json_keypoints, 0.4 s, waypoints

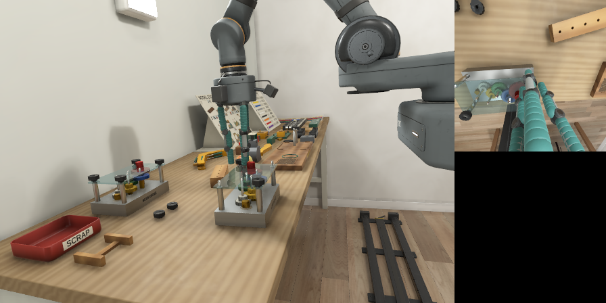R 503 -62 900, 0 0 -100, 67 -74 0, 32. Base. Camera 268 638 1062, 35 -92 -19, -94 -34 -8
{"arm": {"points": [502.7, -61.6, 1020.2, 485.0, -42.6, 900.2, 520.2, -81.2, 900.2]}, "base": [0.0, 0.0, 0.000]}

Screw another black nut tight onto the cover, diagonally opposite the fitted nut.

{"arm": {"points": [503.9, -61.7, 1020.1, 477.1, -64.5, 900.2, 529.1, -59.2, 899.9]}}
